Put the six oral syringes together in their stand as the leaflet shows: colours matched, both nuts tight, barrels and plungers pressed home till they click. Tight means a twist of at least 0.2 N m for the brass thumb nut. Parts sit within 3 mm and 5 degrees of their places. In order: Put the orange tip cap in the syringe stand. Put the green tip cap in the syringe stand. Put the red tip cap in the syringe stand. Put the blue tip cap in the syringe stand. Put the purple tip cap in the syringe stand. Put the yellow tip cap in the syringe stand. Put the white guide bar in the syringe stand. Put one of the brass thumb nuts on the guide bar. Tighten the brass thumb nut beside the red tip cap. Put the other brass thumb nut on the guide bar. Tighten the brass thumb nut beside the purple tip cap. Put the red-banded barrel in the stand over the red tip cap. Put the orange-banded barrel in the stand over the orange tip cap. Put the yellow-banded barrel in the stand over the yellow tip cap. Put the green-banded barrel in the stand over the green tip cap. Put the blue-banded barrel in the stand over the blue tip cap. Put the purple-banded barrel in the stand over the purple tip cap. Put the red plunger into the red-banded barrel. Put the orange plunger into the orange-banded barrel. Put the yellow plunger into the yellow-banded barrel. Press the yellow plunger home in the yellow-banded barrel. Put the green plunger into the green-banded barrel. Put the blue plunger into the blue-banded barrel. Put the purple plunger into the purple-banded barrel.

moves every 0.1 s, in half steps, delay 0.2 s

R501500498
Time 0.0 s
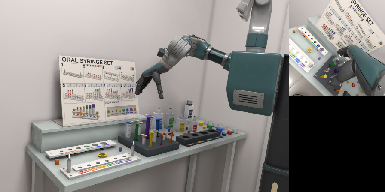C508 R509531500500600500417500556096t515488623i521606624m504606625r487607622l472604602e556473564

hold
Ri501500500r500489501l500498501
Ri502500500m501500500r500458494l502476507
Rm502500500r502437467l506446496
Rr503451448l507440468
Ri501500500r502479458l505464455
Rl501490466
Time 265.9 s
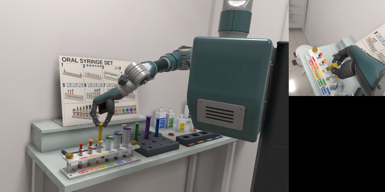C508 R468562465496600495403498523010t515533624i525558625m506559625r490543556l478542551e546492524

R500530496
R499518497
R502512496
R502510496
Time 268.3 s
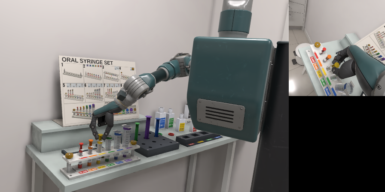C508 R468569465496600495403497523012t515533624i523558625m506560625r490542557l478541552e545498524

Rr500497504l501497503
Rr500499506l501498505
Ri500502500l501500503
R499492497r500499503l501500503e502490501
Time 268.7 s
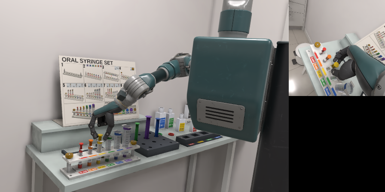C508 R468569465496600495403497523022t515528624i523565625m506565625r490540562l478539556e545498524

R499478497r500500502e504480502
R491468500501504498500t500494500i500506500m501506500r500500502l500500502
R477464504505508496500t500491500i500508500m501509500r500500502l500500502
R468472505506510494500i500507500
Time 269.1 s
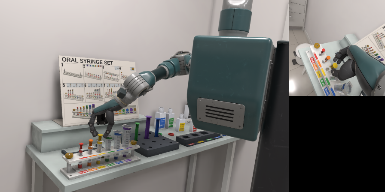C508 R467566465496600495403498524026t515527624i523567625m506567625r490540564l479539558e544495524

R469484506507510495500r500500501
R480494503505506496500
hold
R498498499
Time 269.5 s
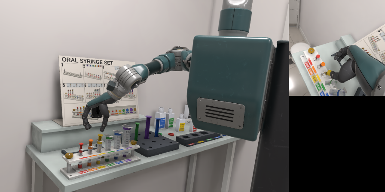C508 R461562466500600499405500530040t514520624i524574625m507574625r490540566l479539560e538491521

hold
hold
R500502496
R500508496502502501500
R499510497
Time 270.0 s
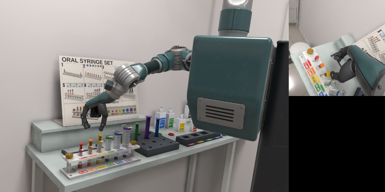C508 R461562467500600499405501530040t514519624i524574625m507574625r490540566l479539560e538491521

R499510497
R500510496502500501500
R500512496
R502512496
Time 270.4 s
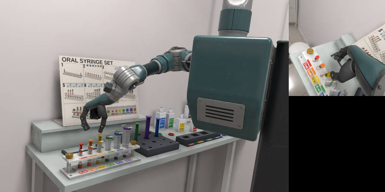C508 R461564467500600500405500531040t514519624i524574625m507574625r490540566l479539560e537492520

R501512498
R501500498
Rm500500501
Rt501499501
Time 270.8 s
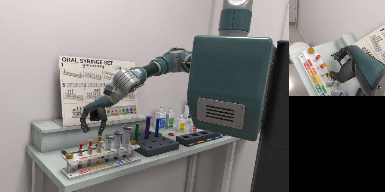C508 R461565466500600500405500531040t515520624i524574625m507574625r490540566l479539560e536493520

hold
hold
hold
R504484505
